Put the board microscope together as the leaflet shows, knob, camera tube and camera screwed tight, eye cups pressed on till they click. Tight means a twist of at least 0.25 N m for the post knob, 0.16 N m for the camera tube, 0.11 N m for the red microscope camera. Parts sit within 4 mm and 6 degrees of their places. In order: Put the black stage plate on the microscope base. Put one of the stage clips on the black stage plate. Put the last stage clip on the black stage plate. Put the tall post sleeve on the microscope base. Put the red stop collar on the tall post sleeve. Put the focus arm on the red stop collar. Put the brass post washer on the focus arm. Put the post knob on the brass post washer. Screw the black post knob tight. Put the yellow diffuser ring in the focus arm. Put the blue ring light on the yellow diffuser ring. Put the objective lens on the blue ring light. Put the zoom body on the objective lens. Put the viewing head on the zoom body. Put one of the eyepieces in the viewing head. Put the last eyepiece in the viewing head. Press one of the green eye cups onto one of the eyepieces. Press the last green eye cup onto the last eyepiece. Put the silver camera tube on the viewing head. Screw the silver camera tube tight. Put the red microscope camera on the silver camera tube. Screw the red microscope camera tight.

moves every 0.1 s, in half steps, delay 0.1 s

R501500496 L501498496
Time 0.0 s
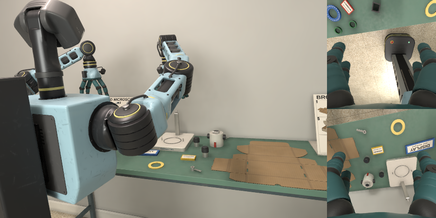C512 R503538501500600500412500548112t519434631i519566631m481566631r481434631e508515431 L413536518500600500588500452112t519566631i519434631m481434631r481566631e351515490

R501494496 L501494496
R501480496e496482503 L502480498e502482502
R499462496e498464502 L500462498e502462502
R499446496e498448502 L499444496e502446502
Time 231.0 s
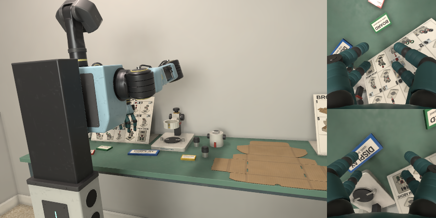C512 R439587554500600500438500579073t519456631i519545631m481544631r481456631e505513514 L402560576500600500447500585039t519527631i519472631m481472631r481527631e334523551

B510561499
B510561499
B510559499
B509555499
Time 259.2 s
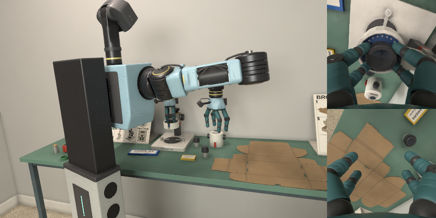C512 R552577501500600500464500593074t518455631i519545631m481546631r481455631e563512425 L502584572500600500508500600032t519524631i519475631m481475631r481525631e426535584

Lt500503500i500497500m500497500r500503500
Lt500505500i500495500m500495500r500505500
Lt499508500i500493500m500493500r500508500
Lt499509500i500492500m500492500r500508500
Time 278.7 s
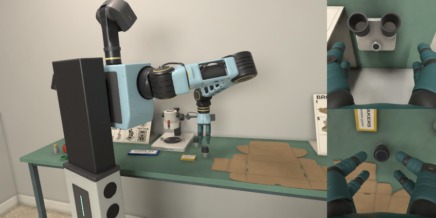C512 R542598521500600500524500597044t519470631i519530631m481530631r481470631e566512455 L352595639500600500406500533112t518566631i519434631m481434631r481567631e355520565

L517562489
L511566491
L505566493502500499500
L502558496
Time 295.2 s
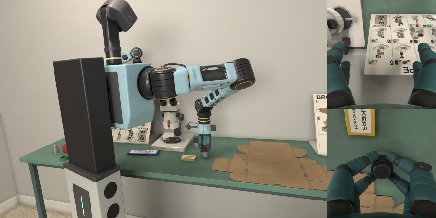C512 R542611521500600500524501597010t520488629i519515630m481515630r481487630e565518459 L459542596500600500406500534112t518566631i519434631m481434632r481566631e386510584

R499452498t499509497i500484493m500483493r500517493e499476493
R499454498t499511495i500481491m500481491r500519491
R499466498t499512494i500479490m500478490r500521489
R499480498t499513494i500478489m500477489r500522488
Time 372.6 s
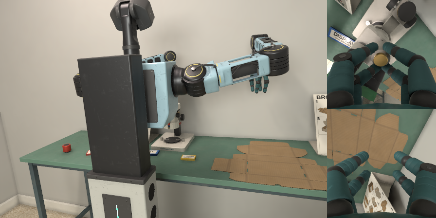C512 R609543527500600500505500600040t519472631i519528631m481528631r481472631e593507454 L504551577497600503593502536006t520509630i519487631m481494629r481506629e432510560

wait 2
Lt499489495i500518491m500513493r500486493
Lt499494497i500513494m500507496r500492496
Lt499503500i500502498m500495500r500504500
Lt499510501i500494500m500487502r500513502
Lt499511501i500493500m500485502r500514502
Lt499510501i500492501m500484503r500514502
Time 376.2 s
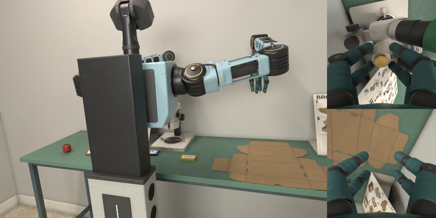C512 R609543527500600500505500600040t519472631i519528631m481528631r481472631e593507454 L504551577500600501459501409024t519520631i519480631m481480631r481520631e430508560

L497500497499374498500
L497498497499374498500
L497498497499376498500e499492498
L497498499501386497500
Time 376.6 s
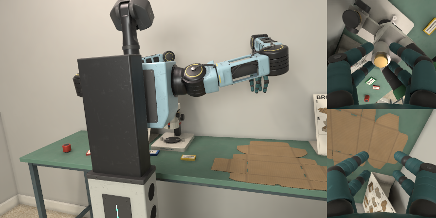C512 R609543527500600500505500600040t519472631i519528631m481528631r481472631e593507454 L504551577500600501535501406024t519520631i519480631m481480631r481520631e430508560

L496498499501402497500t500495500i500505500m500505500r500495500
L497498499499438498500
L497500499500470500500t500495500i500505500m500505500r500495500
L497500499t500495500i500505500m500505500r500495500
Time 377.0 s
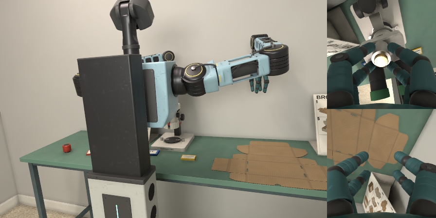C512 R609543527500600500505500600040t519472631i519528631m481528631r481472631e593507454 L504551577500600501578500437017t519516631i519483631m481483631r481517631e429506560

Lt500495500i500505500m500505500r500495500
Lt500495500i500505500m500505500r500495500
Lt500499500i500501500m500500499r500495500
Lt500495498i500507497m500508497r500493497
Lt500491495i500514493m500515493r500486493
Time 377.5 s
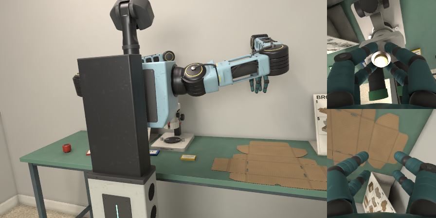C512 R609543527500600500505500600040t519472631i519528631m481528631r481472631e593507454 L504551577500600501579501438010t519512632i519486632m481486632r481512632e430506560

Lt500487494i500520490m500521490r500481490
L497498497499506498500m500519491
L497496497500530500500
L497496497500562500500
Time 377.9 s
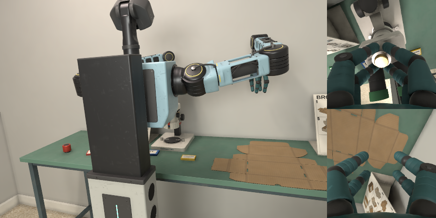C512 R609543527500600500505500600040t519472631i519528631m481528631r481472631e593507454 L504552577500600501577500437003t520508630i519489630m481491630r481509630e429507560

L497496499501592502500
L497498499500612500500e502502499
L497498499500622500500
L497498499501626502500
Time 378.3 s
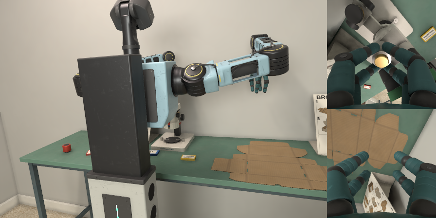C512 R609543527500600500505500600040t519472631i519528631m481528631r481472631e593507454 L504552577500600501531501405002t520508630i519489630m481491630r481509630e429508560

L497496497501628502500
L497496497501628502500e502504499
L497498497501626502500
L497498499501626502500
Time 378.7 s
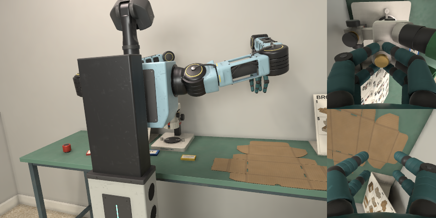C512 R609543527500600500505500600040t519472631i519528631m481528631r481472631e593507454 L504552577500600501455501411002t520508630i519489630m481491630r481509630e429509560

L497498499501626502500
L497498499500628500500e502500499
L497498497500628500500
L497498497501626502500
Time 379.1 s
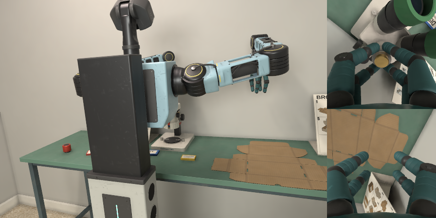C512 R609543527500600500505500600040t519472631i519528631m481528631r481472631e593507454 L504552577501600501405501469002t520508630i519489630m481491630r481509630e430509560

L497498497501626502500
L497498499501626502500
L497498499501628502500e504502499
L495498497501628502500
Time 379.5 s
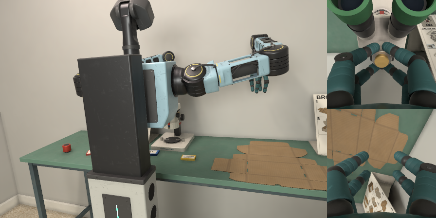C512 R609543527500600500505500600040t519472631i519528631m481528631r481472631e593507454 L504552577501600501411500545002t520508629i519489630m481491630r481509630e430510560

L495498497501626502500
L495498497501626502500
L497498499501626502500e506498498
L497498499501628502500
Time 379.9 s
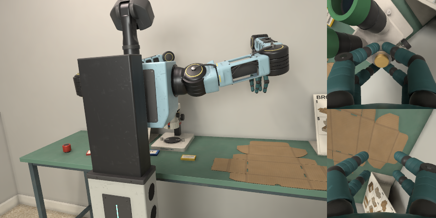C512 R609543527500600500505500600040t519472631i519528631m481528631r481472631e593507454 L504552577500600501468499595002t520508629i519489630m481491630r481509630e430511560

L497496497501628502500
L497498497501626502500
L497498499500626500500
L497498499502624499500e500500500
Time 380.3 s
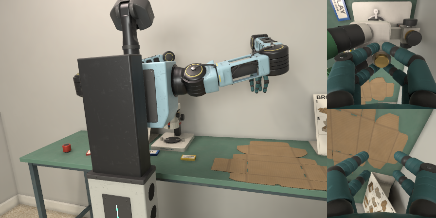C512 R609543527500600500505500600040t519472631i519528631m481528631r481472631e593507454 L504552577500600501544499590002t520508629i519489630m481491630r481509630e430511560

L495498497502614499500
L495498497503596501500
L497498499501562502500
L497498499500530500500
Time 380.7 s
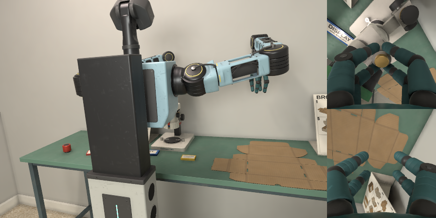C512 R609543527500600500505500600040t519472631i519528631m481528631r481472631e593507454 L504552577500600501590499543002t520508629i519490630m481492630r481509630e430511560

hold
hold
L497496499500500500500
hold
hold
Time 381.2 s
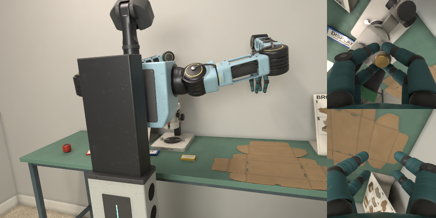C512 R609543527500600500505500600040t519472631i519528631m481528631r481472631e593507454 L504552577500600501593499536002t520508629i519490630m481492630r481509630e430512560

Li500517492
Lt499496498i500511495m500509496r500490495
Lt499505500i500500499m500498499r500502499
Lt499511501i500492501m500490501r500510501
Lt499512501i500490501m500488501r500511501
Lt499511502i500490502m500488502r500511502
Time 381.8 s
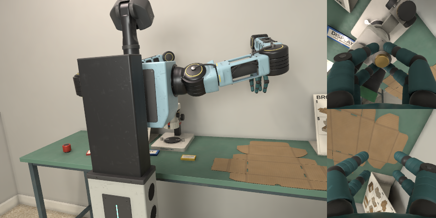C512 R609543527500600500505500600040t519472631i519528631m481528631r481472631e593507454 L504552577500600501593499536008t520512630i519488630m481489629r481512630e430512560

Lt499505501i500494501r500506501
Lt500501500i500498500m500498500r500502500
Lt500499500
Li500501500r500499500
L497500497500496500500t500499500i500501500m500501500
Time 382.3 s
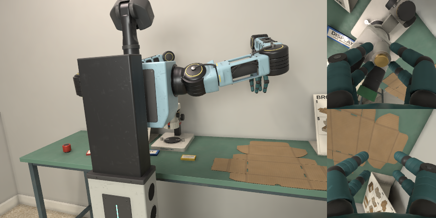C512 R609543527500600500505500600040t519472631i519528631m481528631r481472631e593507454 L504551577500600501593499536026t519521631i519479631m481479631r481521631e430512560

L497500497500470500500
L497500499499440498500
L496498499499410498500e502494499
L496498499499390498500
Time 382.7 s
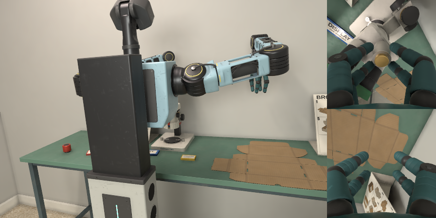C512 R609543527500600500505500600040t519472631i519528631m481528631r481472631e593507454 L504552577500600501583499556024t519520631i519480631m481480631r481520631e430512560

L497498499499380498500
L497500499499378498500
L497500499500378500500e506498498
L497500499500376500500
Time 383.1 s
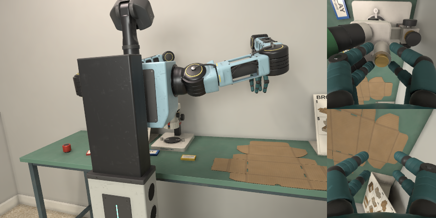C512 R609543527500600500505500600040t519472631i519528631m481528631r481472631e593507454 L504552577501600501524499597024t519520631i519480631m481480631r481520631e430511560

L497498499499376498500
L497498497499376498500e504492499
L495498497499376498500
L496498499499376498500
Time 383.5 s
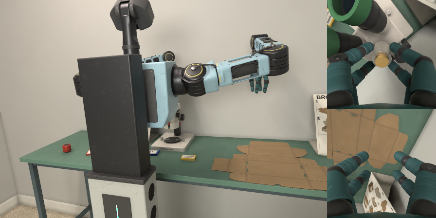C512 R609543527500600500505500600040t519472631i519528631m481528631r481472631e593507454 L504552577500600501450499587024t519520631i519480631m481480631r481520631e430511560

L497498499499376498500
L497500499499378498500e504496499
L497500497499378498500
L495500497499376498500
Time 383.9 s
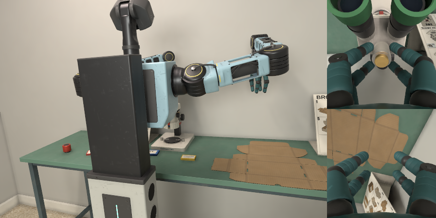C512 R609543527500600500505500600040t519472631i519528631m481528631r481472631e593507454 L504552577500600501404500528024t519520631i519480631m481480631r481520631e430510560

L497498499499376498500
L497498499499376498500e504494499
L497498499499376498500
L497498499501376497500
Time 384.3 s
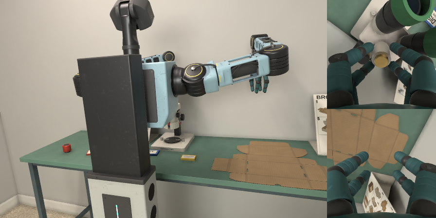C512 R609542527500600500505500600040t519472631i519528631m481528631r481472631e593507454 L504552577500600501411500454024t519520631i519480631m481480631r481520631e430509560

L497498499499376498500
L497500499499378498500e501494497
L497500497499378498500
L495498497501376497500
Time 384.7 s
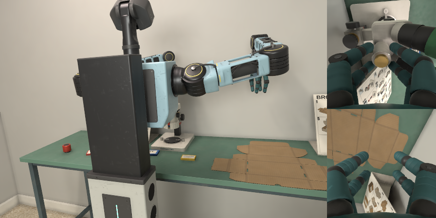C512 R609543527500600500505500600040t519472631i519528631m481528631r481472631e593507454 L504552577500600501468501405024t519520631i519480631m481480631r481520631e430509560

L495498497501376497500
L496498499499378498500e502494499
L497500499499390498500
L497498499499406498500t500495500i500505500m500504500r500495500
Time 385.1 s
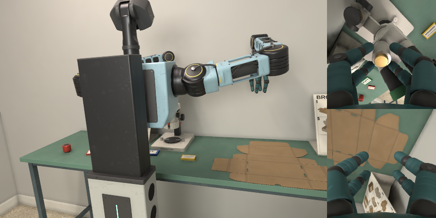C512 R609542527500600500505500600040t519472631i519528631m481528631r481472631e593507454 L504552577500600501542501409024t519520631i519480631m481480631r481520631e429508560

L497500499500440500500
L497498499t500495500i500505500m500505500r500495500
L497500497500492500500t500495500i500505500m500505500r500495500
L497498497t500495500i500505500m500504500r500495500
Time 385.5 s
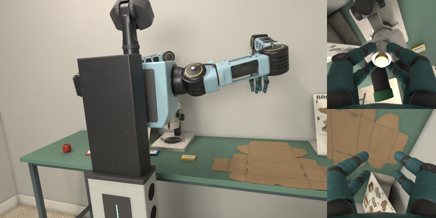C512 R609543527500600500505500600040t519472631i519528631m481528631r481472631e593507454 L504552577500600501570501429014t519515631i519485631m481484631r481516631e429507560

Lt500495500i500505500m500504500r500495500
Lt500501500i500500499m500505500r500495500
Lt500498499i500503499m500501500r500498499
L497500499t500493497i500510496m500507497r500492496
Lt500489495i500516493m500512494r500487493
L497500499500504500500t500490496i500516493m500513494r500487494
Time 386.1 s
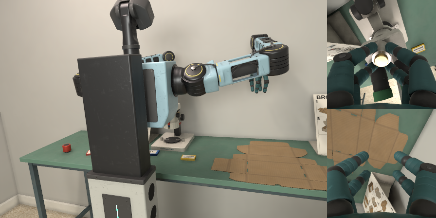C512 R609543527500600500505500600040t519472631i519528631m481528631r481472631e593507454 L504552577500600501570501429010t519513631i519486631m481488631r481512631e429507560

L497498499500530500500i500515494r500488495
L497498497500560500500r500488495
L497498497500590500500e502500499
L497498499500610500500t499493497i500514494m500511495r500487494
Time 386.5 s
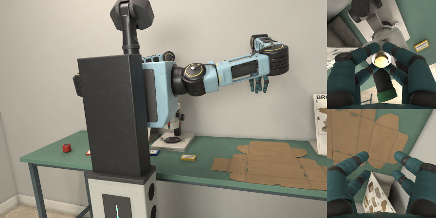C512 R609543527500600500505500600040t519472631i519528631m481528631r481472631e593507454 L504552577500600501558501419004t520509630i519489631m481490630r481510630e430508560

L497498499501620502500t499492497i500516493m500513494r500485493
L497498497501624502500t499490496i500518492m500515493r500483492
L497498497501624502500i500518491m500516492e504502499
L497498497500624500500
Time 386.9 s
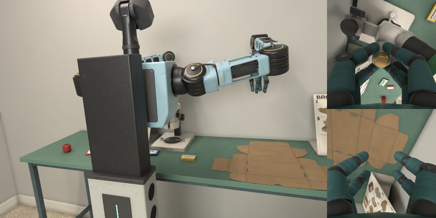C512 R609543527500600500505500600040t519472631i519528631m481528631r481472631e593507454 L504552577500600501492501400003t520509630i519489631m481490630r481509630e430508560

L497498499500624500500t499490496i500518491r500483492
L497498499501624502500
L497498499501624502500e504502499
L497498497501624502500
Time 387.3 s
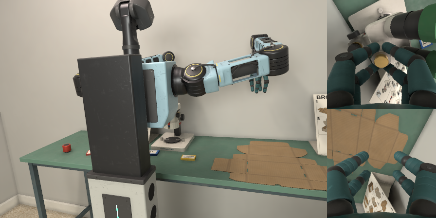C512 R609542527500600500505500600040t519472631i519528631m481528631r481472631e593507454 L504552577500600501425501434002t520508630i519490630m481490630r481509630e430509560

L497498497501624502500
L497498497501624502500
L497498499501622502500
L497498499501622502500e504500499
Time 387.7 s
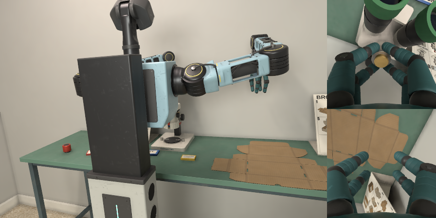C512 R609543527500600500505500600040t519472631i519528631m481528631r481472631e593507454 L504552577500600501400500505002t520508630i519490630m481490630r481509630e430510560

L497498497501624502500
L497498497501624502500
L495498497501624502500
L496498499501624502500e502502499
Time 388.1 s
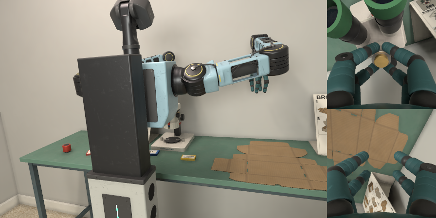C512 R609543527500600500505500600040t519472631i519528631m481528631r481472631e593507454 L504552577500600501431499572002t520508630i519490630m481490630r481509630e430510560

L496498499501624502500
L497498497501624502500
L497498497501624502500
L497498497500624500500e502498499
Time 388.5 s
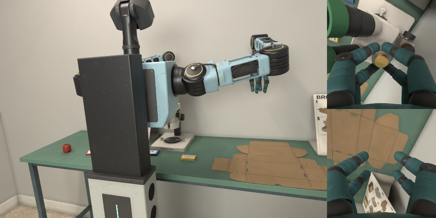C512 R609543527500600500505500600040t519472631i519528631m481528631r481472631e593507454 L504552577500600501500499600002t520508630i519490630m481490630r481509630e430511560

L497498499500624500500
L496498499501622502500
L495498497501610502500
L495498497501594502500
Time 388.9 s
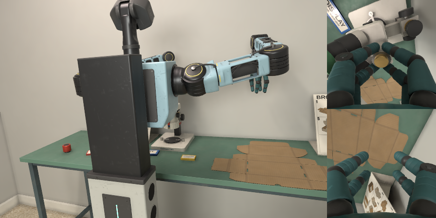C512 R609543527500600500505500600040t519472631i519528631m481528631r481472631e593507454 L504552577501600501562499578002t520508630i519490630m481490630r481509630e430511560

L497498497500560500500
hold
Lt499492496i500516493m500513494r500485493
L497498499500502500500t499494498i500513495m500511496r500488495
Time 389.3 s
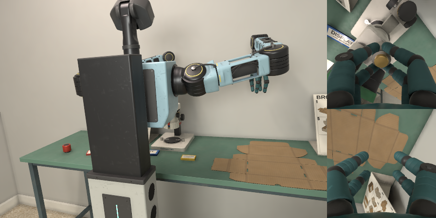C512 R609543527500600500505500600040t519472631i519528631m481528631r481472631e593507454 L504552577500600501593500537002t520508630i519490630m481490630r481509630e430512560

hold
hold
Lt499494497m500511495
Lt499498498i500508496m500506497r500493497
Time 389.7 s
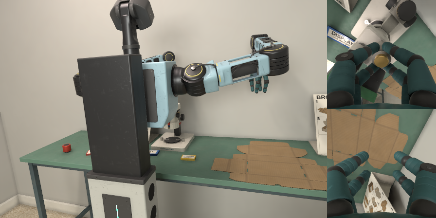C512 R609543527500600500505500600040t519472631i519528631m481528631r481472631e593507454 L504552577500600501593500536003t520508630i519489631m481490630r481509630e430512560

Lt499506500i500498499m500497499r500503499
Lt499511501i500491500m500491501r500510501
Lt499511501i500490500m500489501r500511500
Lt499510501i500490500m500489501r500511501
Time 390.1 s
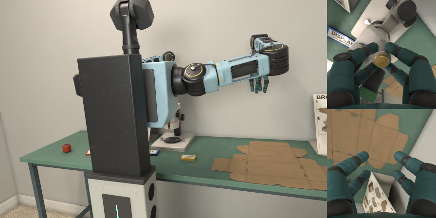C512 R609543527500600500505500600040t519472631i519528631m481528631r481472631e593507454 L504552577500600501593500536014t519515630i519485631m481486630r481514630e430512560

Lt500504500i500495500m500495500r500506500
Lt500501500i500499500m500499500r500501500
Lt500499500
hold
L495498497500494500500t500499500
L495498497500468500500
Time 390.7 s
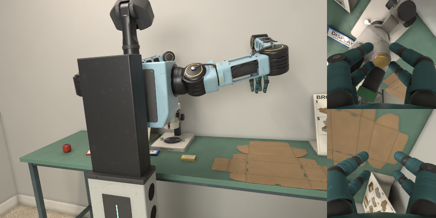C512 R609543527500600500505500600040t519472631i519528631m481528631r481472631e593507454 L504552577500600501593500536025t519521631i519479631m481480631r481521631e430512560

L497498499501438497500e502492499
L497500499501406497500
L497500499499386498500
L497500499499374498500
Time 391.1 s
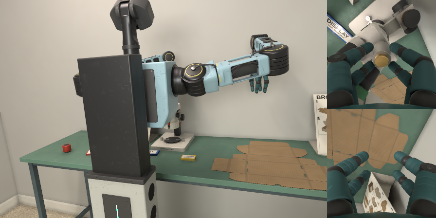C512 R609543527500600500505500600040t519472631i519528631m481528631r481472631e593507454 L504552577500600501577499563024t519520631i519480631m481480631r481520631e430511560

L497498499499372498500e504496499
L497498499499370498500
L495498497499370498500
L495498497499370498500e502496499
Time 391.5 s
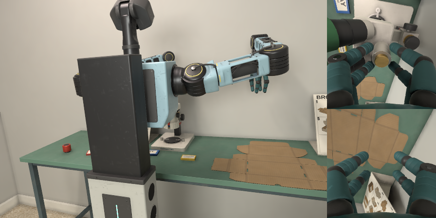C512 R609542527500600500505500600040t519472631i519528631m481528631r481472631e593507454 L504552577500600501510499599024t519520631i519480631m481480631r481520631e430511560

L497500499499372498500
L497500499499372498500
L497500499499372498500e504496499
L497498499499370498500
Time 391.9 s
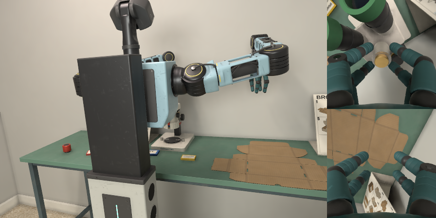C512 R609543527500600500505500600040t519472631i519528631m481528631r481472631e593507454 L504552577500600501436499577024t519520631i519480631m481480631r481520631e430511560

L497498499499370498500
L497498497499370498500
L495500497499372498500e502496499
L496500499499372498500
